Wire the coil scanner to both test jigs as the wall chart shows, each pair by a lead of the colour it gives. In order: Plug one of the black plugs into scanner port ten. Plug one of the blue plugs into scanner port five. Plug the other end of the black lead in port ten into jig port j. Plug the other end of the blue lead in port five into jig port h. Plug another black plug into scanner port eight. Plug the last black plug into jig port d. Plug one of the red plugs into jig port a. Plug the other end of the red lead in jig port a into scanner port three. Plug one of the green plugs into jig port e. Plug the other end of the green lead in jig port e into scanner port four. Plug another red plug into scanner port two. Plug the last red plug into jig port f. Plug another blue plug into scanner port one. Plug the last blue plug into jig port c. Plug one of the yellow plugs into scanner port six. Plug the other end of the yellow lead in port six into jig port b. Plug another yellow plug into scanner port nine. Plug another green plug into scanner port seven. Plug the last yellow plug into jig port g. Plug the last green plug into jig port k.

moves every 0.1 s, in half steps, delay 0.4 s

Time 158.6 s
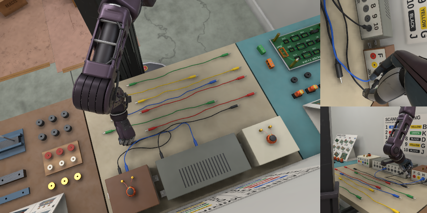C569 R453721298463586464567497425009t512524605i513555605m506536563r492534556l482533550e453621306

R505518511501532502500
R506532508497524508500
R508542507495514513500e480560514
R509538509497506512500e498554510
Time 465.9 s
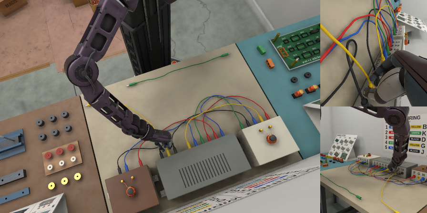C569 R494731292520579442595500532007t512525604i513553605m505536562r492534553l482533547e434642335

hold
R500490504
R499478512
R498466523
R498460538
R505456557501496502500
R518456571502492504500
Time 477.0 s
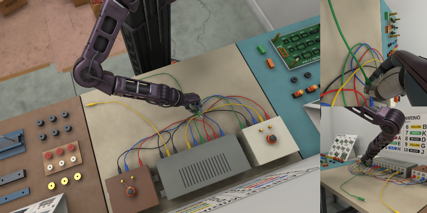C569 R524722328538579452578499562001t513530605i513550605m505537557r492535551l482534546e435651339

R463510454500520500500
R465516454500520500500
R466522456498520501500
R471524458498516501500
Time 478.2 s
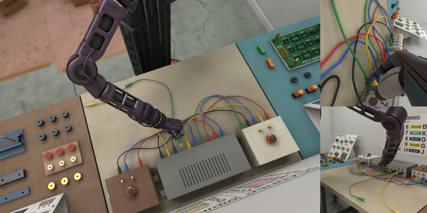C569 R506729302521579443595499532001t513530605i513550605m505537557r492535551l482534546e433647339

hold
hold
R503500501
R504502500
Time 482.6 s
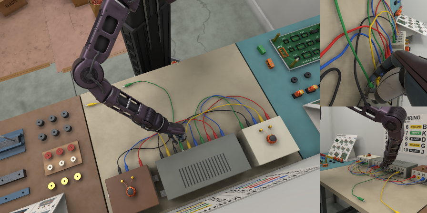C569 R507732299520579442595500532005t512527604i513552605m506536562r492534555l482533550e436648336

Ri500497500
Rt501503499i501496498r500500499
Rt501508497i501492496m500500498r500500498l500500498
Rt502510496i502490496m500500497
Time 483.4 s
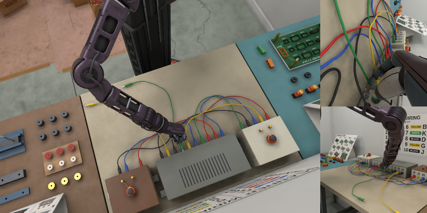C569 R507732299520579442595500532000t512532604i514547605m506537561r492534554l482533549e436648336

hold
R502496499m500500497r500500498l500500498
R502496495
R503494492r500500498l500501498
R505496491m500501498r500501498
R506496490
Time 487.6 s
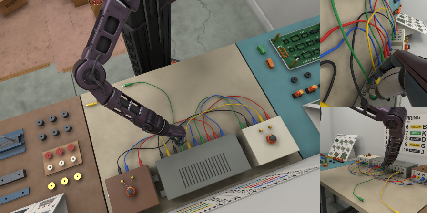C569 R508731297520579442595500532000t512532604i513547605m506538553r491536547l482535543e438646334

Ri500501500m500500502r500500502
hold
Rm499500502
hold
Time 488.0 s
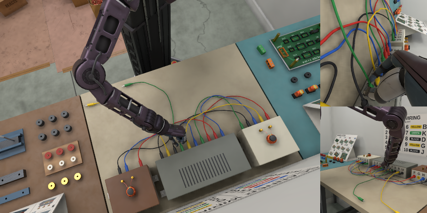C569 R508731297520579442595500532006t512526604i513553605m506536559r491534554l482533549e438646334

Rm500500502
hold
Rm500501501
R501498502
R500490504
R498482510
R494472520
R491466528
R488464535
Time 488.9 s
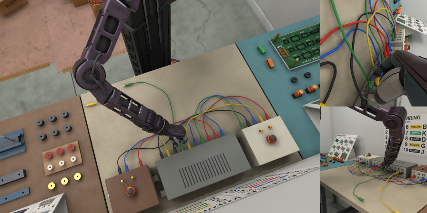C569 R508731297520579442595500532008t512525604i513553605m505536562r491534556l482533550e438646334

R487466537
R486468535
R490472531
R493478523
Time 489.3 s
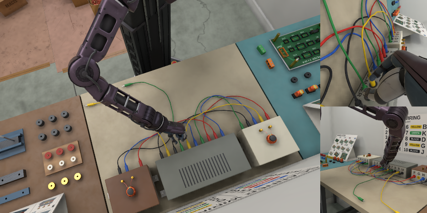C569 R507726300519579442595500532008t512525604i513553605m505537562r491534556l482533550e433645337

R494486516
R497492508
R500496504
hold
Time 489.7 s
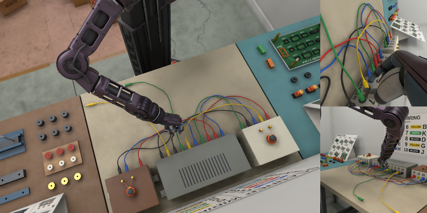C569 R504720306519579442595500532008t512525604i513553605m505537562r491534556l482533550e425645343

hold
B500500499
B499497491
B498493476
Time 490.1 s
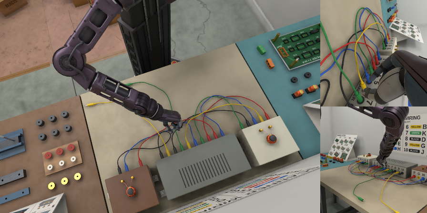C569 R503718308520579442595500532008t512525604i513553605m505537562r491534556l482533550e423644345

B497488458
B496484444
B495480434
B495479430
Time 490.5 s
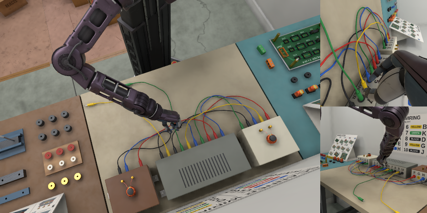C569 R501718308518579442595500531008t512525604i513553605m505537562r491534556l482533550e422644346

B495480430
B495482436
B496484446
B497489461
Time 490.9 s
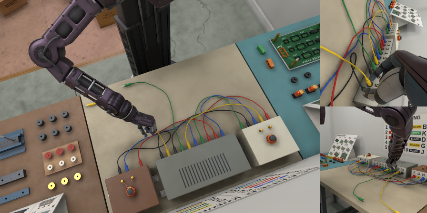C569 R473718304509579440599500515008t512525604i513553605m505537562r491534556l482533550e404644353

B498494479
hold
hold
hold
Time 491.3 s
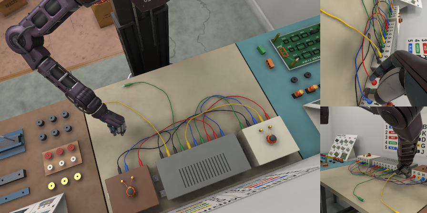C569 R444718306498579439600500498008t512525604i513553605m505537562r491534556l482533550e384644367

hold
hold
R498500505500504500500
R496502511500508500500
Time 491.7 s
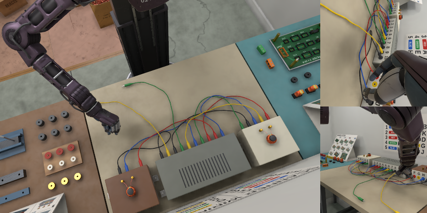C569 R441718307497579439600500495008t512525604i513553605m505537562r491534556l482533550e380644370

R493504519500516500500
R489504523500520500500
R481506531500528500500
R477508535500532500500
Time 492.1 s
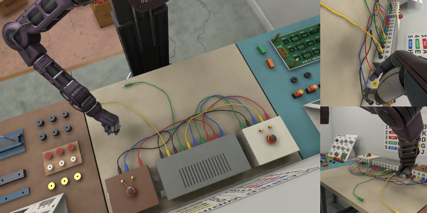C569 R440718307496579439600500494008t512525604i513553605m505537562r491534556l482533550e380645371

R476508538498536501500
R476510538498536501500
R476510538498536501500
R476510538501536502500
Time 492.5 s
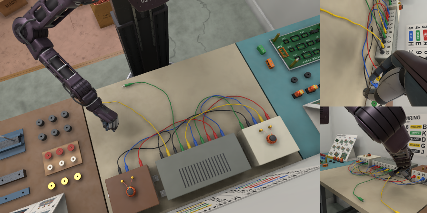C569 R437719312488579441598500479008t512525604i513553605m505537562r491534556l482533550e380652382

R476510538501538502500
R477508535500536500500
R478508537500536500500
R478508537498536501500
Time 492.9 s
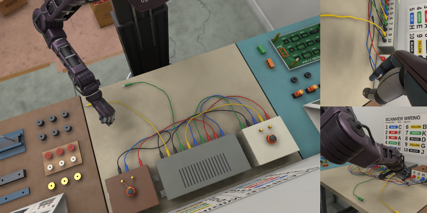C569 R432721319474579445590499457008t512525604i513553605m505537562r491534556l482533550e386664402

R477510535499536503500
R477510535501536502500
R477508535501536502500
R477510535500536500500e557512542
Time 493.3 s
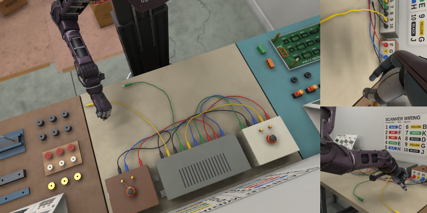C569 R426723326462579453577500437008t512525604i513553605m505537562r491534556l482533550e397671417

R476508533500536500500e548506535
R474510534500536500500e540504530
R474510534500536500500e541504527
R476512533499536503500e537502522
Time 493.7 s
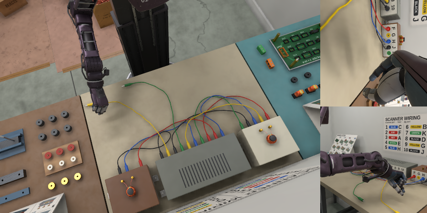C569 R421725333451579463560500420008t512525604i513553605m505537562r491534556l482533550e410676429

R479520530501532502500e532502516
R480532527501526502500e524504509
R484540518500518500500e512504503
R491540513500510500500e501504497
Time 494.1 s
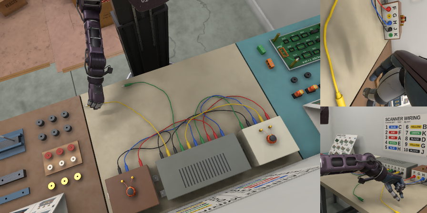C569 R415727340444580476539499408008t512525604i513553605m505537562r491534556l482533550e419677435

R497532508500506500500e497502495
R498524505
R499514503500502500500
Re496500497
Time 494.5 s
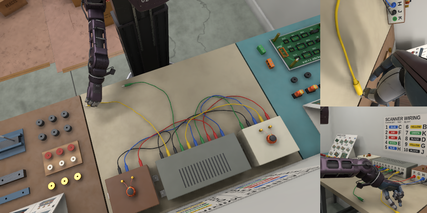C569 R411733345441579485524500403008t512525604i513553605m505537562r491534556l482533550e423677438

hold
hold
hold
hold
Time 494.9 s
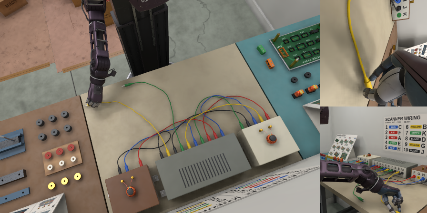C569 R410737346441579486522499402008t512525604i513553605m505537562r491534556l482533550e423678437

hold
R501498497
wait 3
R504500498
R506502499
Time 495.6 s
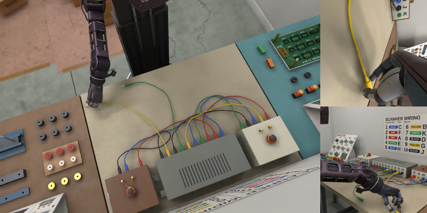C569 R410737346441579486522500402008t512525604i513553605m505537562r491534556l482533550e423678437

R506506499
hold
R504504498
hold
R502502499
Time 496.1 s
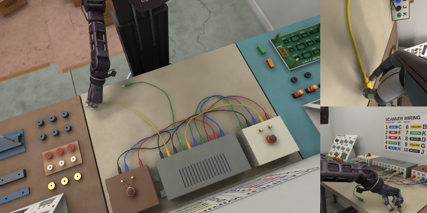C569 R411737346441579486522500402008t512525604i513553605m505537562r491534556l482533550e423678437

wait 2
Rt500504500i500495500
hold
Rt500504500
Rt500504500i501493499
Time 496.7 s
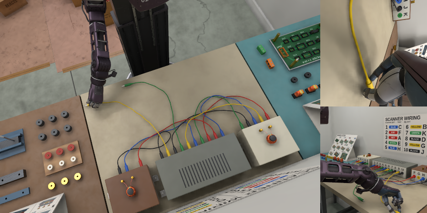C569 R411738346441579486522499402008t512525604i513553605m505537562r491534556l482533550e423678436

Rt500504500i501493499
Rt500499500i501494499
Rt501504499i501493498m500500499r500500499
Rt501509497i502489496m500500497r500500497l500500498
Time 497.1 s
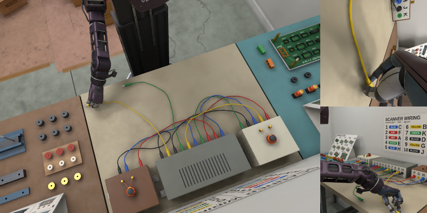C569 R411738346441579486522499402003t512528604i513551606m505537562r491534556l482533550e423678436

hold
R503502501t501510497i502489496m500500497l501500498
Rm500500497r500500498l501500498
Rr500500498
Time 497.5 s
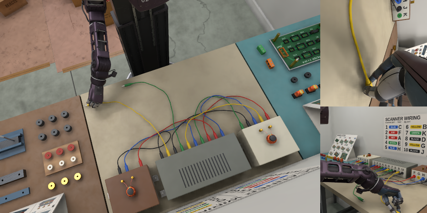C569 R411738346441579486522499402002t512529604i513550606m505537562r491534555l482533550e423678436

Rm500500497r500500498l500500498
hold
Rm500500498r500500498l500500498
Rm500500498r500500498
hold
R502498499m500500498r500501498l500501499
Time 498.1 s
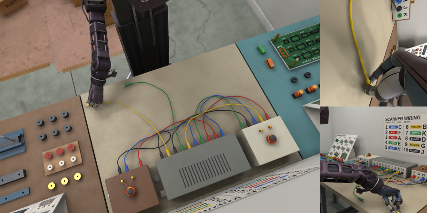C569 R411738346441579486522499402001t513530604i513549606m505537557r491534551l483533546e424678436

R502494499
R502486499e480492500
R505476497501494502500t501506498i501492498r500501499l500501499e457482498
R506466495501486502500t501504499i501494499m500500501r500501500l500501500e436474495
R510462489500478500500t501505499m500500502r500501501l500500501
R513460485500472500500m500500503r500500502l500499502
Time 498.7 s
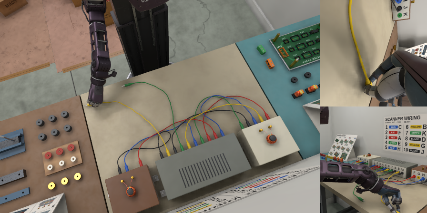C569 R411737346441579486522499402001t513529604i513549606m505537554r492534548l482534544e423678436

R519464480500468500500
R524470475500466500500
R528480469500466500500
R529488464500466500500
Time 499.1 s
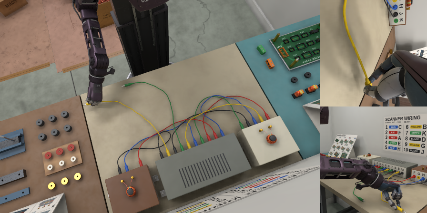C569 R412732345441579482529500404002t513529605i514549606m505537554r492535548l482535544e413674436

R532494460500468500500
R534498460500468500500
R536498459500468500500
R536498459500466500500
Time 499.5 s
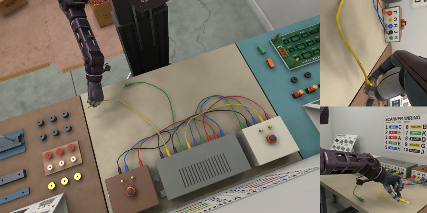C569 R416726340447579470549500413002t513529605i514549606m505537556r492535550l482534545e402669431

R535496457499466498500
R535496457500466500500
R535496457502468499500
R537496456502466499500t501508498i501493498
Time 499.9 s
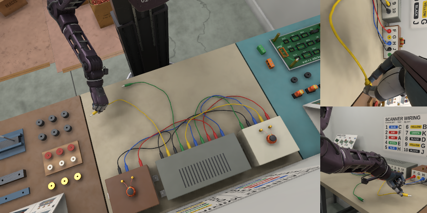C569 R422725333454579459567500426002t513529605i514549606m505537556r492535550l482534545e393667421

R537498456500466500500t501509497i501492497
R536498459500466500500i501491497m500500499r500500499
R536498459500468500500t501510497m500500498r500501499l500501499
R536496459502468499500i501490497r500501498
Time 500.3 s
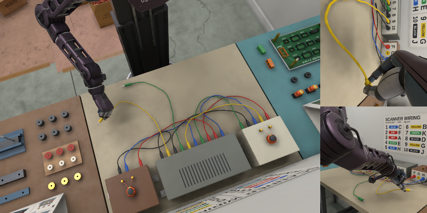C569 R429725325465579450582500442002t513529605i514549606m505537556r492535550l482534545e386663407

R535498457501468497500m500500498l501501498
R535496457500466500500m500501498l500501498
R533498458500466500500
R533496458500466500500
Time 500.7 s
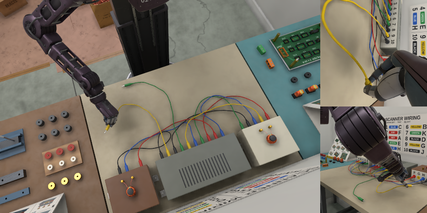C569 R436724316477579443592500462001t513529604i513549606m505537556r492535549l482534545e382658391

R533498458502468499500
R532498460502470499500
R530498461502472499500
R527500463500472500500
